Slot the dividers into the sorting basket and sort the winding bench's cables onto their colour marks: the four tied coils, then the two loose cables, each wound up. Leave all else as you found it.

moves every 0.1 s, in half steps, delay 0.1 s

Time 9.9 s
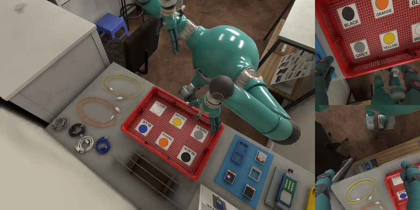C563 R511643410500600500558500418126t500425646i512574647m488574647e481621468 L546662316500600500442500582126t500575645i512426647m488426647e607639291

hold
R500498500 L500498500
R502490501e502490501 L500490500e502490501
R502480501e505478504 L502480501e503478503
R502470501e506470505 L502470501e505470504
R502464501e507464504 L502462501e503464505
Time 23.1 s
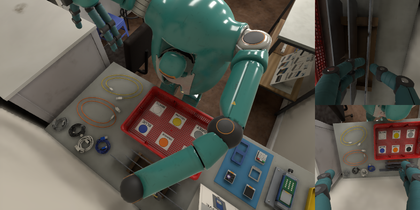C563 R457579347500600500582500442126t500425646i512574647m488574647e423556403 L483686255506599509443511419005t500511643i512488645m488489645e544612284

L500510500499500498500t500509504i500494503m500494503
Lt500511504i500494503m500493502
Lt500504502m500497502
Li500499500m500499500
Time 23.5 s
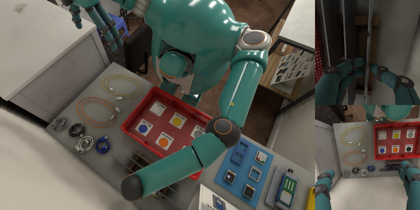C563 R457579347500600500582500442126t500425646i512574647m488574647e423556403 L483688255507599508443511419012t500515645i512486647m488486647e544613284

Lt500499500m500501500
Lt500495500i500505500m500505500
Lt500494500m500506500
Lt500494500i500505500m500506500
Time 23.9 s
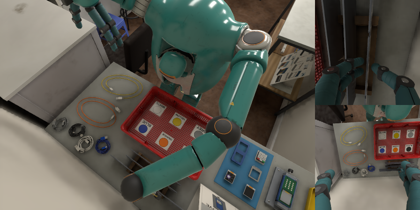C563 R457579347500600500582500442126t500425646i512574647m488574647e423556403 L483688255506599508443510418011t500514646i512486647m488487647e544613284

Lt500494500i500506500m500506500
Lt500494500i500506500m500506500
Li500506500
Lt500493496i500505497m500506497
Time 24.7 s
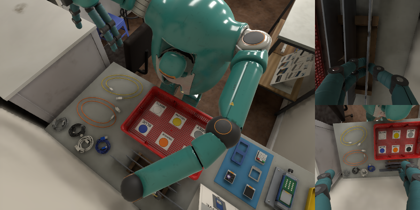C563 R457579347500600500582500442126t500425646i512574647m488574647e423556403 L483688255507599508443510418000t500507645i512493646m488493647e544613284

L501448502
L500434500
L501432502
L508434519
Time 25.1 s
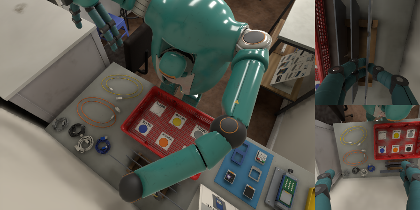C563 R457579347500600500582500442126t500425646i512574647m488574647e423556403 L483679255506599508443510418000t500507645i512493646m488493646e546607283

L518440539
L534462566
L548488589
L553500600
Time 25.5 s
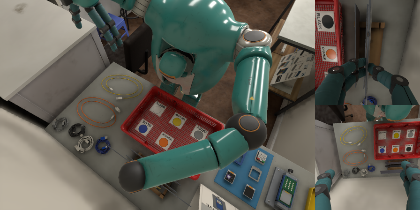C563 R457579347500600500582500442126t500425646i512574647m488574647e423556403 L487667263506600508443510418000t500507645i512493646m488493646e555599280

L553502600
L553504600
L552504598
L553504600
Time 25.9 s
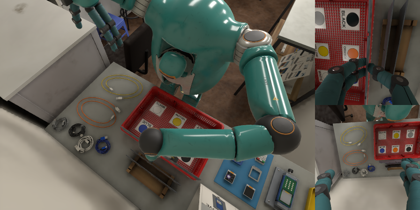C563 R457579347500600500582500442126t500425646i512574647m488574647e423556403 L500667287506600507443509418000t500507645i512493646m488493646e571594277

L551502596
L551504596
L548510589
L533524560
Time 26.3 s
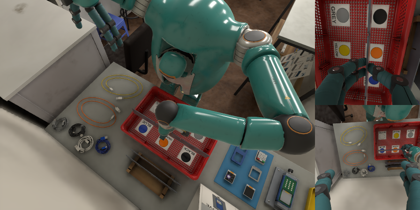C563 R457579347500600500582500442126t500425646i512574647m488574647e423556403 L510668306506600507443510418000t500507645i512493646m488493646e575593277

L517534532
L506526513e494508499
hold
hold
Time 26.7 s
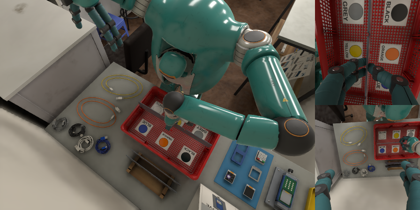C563 R457579347500600500582500442126t500425646i512574647m488574647e423556403 L515674315506599508443510418000t500507645i512493646m488493646e575595276

hold
L500510497
L499522496502500499500
L500528497
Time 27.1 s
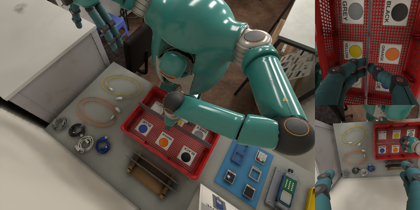C563 R457579347500600500582500442126t500425646i512574647m488574647e423556403 L515674314506599508443510418000t500507645i512493646m488493646e575595276

L500528500
L501530502
L501530502
L500530500
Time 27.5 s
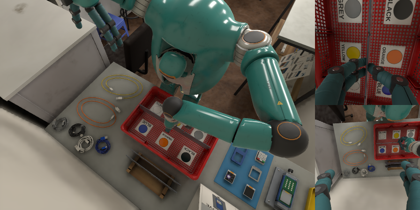C563 R457579347500600500582500442126t500425646i512574647m488574647e423556403 L515680314507599509443511419000t500507645i512493646m488493647e574599276

L500528500
L499524498
L499520498
L500520500
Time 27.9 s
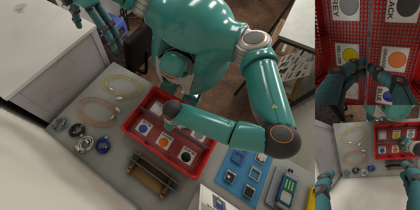C563 R457579347500600500582500442126t500425646i512574647m488574647e423556403 L515686314507599509443511419000t500507645i512493646m488493647e573603276

L498518501
L497510500
hold
Lt500470480m500527484
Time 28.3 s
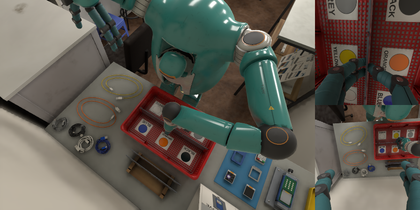C563 R457579347500600500582500442126t500425646i512574647m488574647e423556403 L515690314507599509443511419000t500506645i512493646m488493646e572605276

hold
L500500500
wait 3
Lt500474484i500521489m500523487
Lt500489494i500509496m500510495
Lt500501500i500499500m500499500
Lt500502500i500498500m500498500
Lt500503500i500497500m500497500
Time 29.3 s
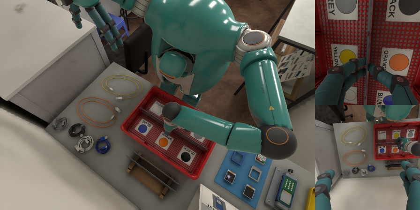C563 R457579347500600500582500442126t500425646i512574647m488574647e423556403 L515689314507599509443511419000t500508645i512492646m488492647e572605276

Lt500503500i500497500m500497500
Lt500509500i500491500m500491500
Li500493500m500492500
Lm500494500
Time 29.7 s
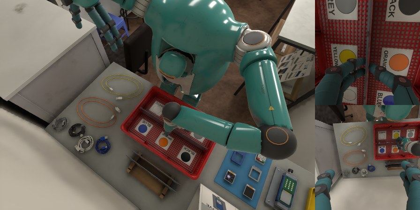C563 R457579347500600500582500442126t500425646i512574647m488574647e423556403 L515690314507599509443511419006t500512645i512488646m488488647e572605276

hold
hold
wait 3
L500496500
hold
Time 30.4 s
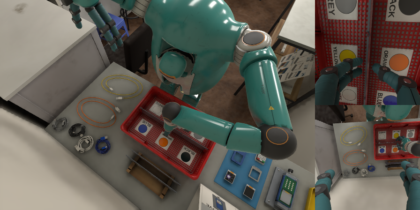C563 R457579347500600500582500442126t500425646i512574647m488574647e423556403 L515690314507599509443511419018t500518645i512483646m488482647e572605276

hold
hold
L499478498m500501499
L498456497m500501499
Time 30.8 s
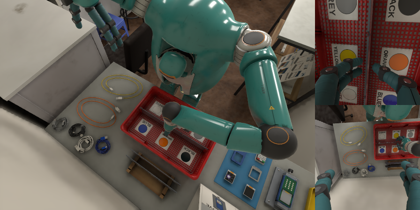C563 R457579347500600500582500442126t500425646i512574647m488574647e423556403 L515689314507599509443511419018t500518645i512483646m488482647e572605276

L493438490m500501500
L485436479
R500500500 L467452453
L449474428
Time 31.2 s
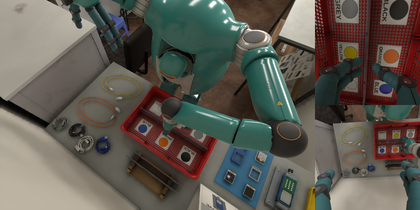C563 R457579347500600500582500442126t500425646i512574647m488574647e423556403 L513677312507599509443511419018t500518645i512483646m488483646e574598276

L439488416
L433492412
L436494413e456504507
L439496416498500501500e453504509
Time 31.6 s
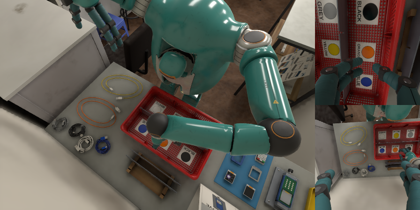C563 R457579347500600500582500442126t500425646i512574647m488574647e423556403 L500673295507599509443512419018t500518645i512483646m488483647e568598277

L442504418
L448516426
L465532451
L483542475
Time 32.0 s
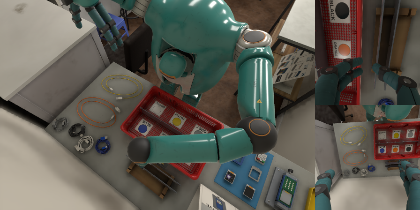C563 R457579347500600500582500442126t500425646i512574647m488574647e423556403 L487675276507599510443512419018t500518645i512483646m488484647e555603279

L494530492
L500510497
hold
hold
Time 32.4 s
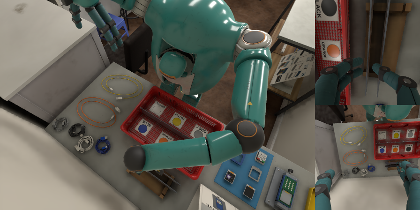C563 R457579347500600500582500442126t500425646i512574647m488574647e423556403 L486680274507599509443511419018t500518645i512483646m488484647e554605280

L501512502t500497500i500503500m500502500
L501522502500500503500t500496499i500504499m500504499
L501526504t500498500i500502500m500502500
L502526503t500495498i500505498m500505498
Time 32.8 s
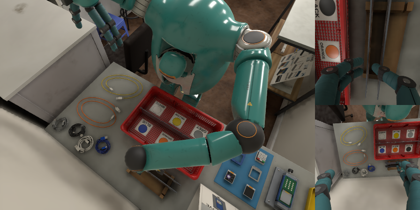C563 R457579347500600500582500442126t500425646i512574647m488574647e423556403 L486682274506599509443511419014t500516645i512485646m488485647e554606280

L500524503t500501500i500499500m500499500
L498520501t500496499i500504499m500504499
L501512502t500492497i500506498m500506498
Lt500490497i500507498m500508498
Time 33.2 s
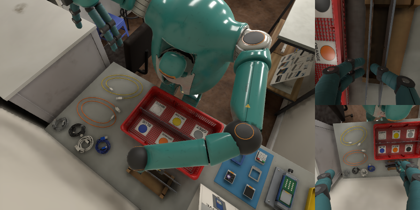C563 R457579347500600500582500442126t500425646i512574647m488574647e423556403 L486687275505599509443510419010t500514644i512487645m488487646e554609280

L500500500t500504502i500497501m500496501
Lt500508503i500494502m500494502
Lt500509503i500493502m500493502
L500500500t500504501i500497501m500497501
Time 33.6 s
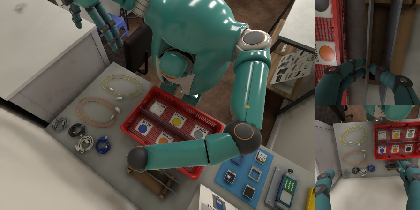C563 R457579347500600500582500442126t500425646i512574647m488574647e423556403 L486688275506599509443510419010t500514645i512487646m488487646e554609280

Lt500501501
Lt500495500i500504500m500505500
hold
Lt500494500i500504500m500505500
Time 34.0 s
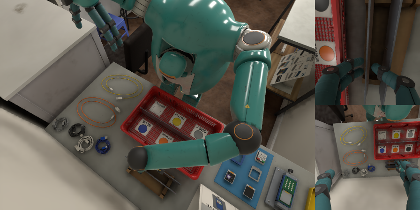C563 R457579347500600500582500442126t500425646i512574647m488574647e423556403 L486688275506599509443510419013t500516646i512485646m488486647e554609280

Lt500495500i500504500m500505500
Lt500495500i500504500m500505500
Lt500495500i500504500m500505500
Lt500499499i500505500m500501499
